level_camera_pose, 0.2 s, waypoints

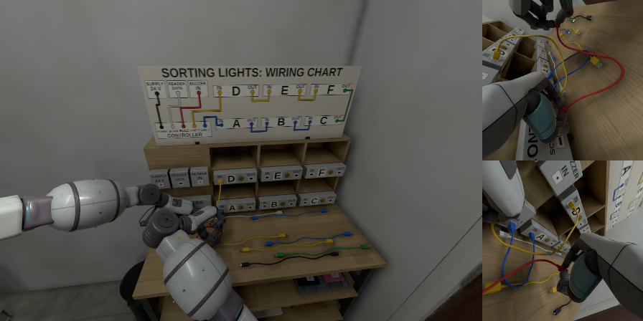R -82 581 479, 50 86 8, 49 -36 80, 0, tips 24 47 133, 27 76 135, 9 55 82. L -265 650 619, -7 91 41, -99 0 -16, 0, tips 24 -43 134, 27 -71 135, 9 -55 82. Base. Head 0 29. Camera 696, 0 48 88, 100 0 0
R480645370550586508549464580000t500500500i500500500m500500500 L434663405493591541401500484000t500500500i500500500m500500500 B500500500 E500500

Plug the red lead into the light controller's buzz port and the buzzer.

R480645370550586508549465580001t500502499i500497499 L434663405493592539401499483000t501497499i500503499
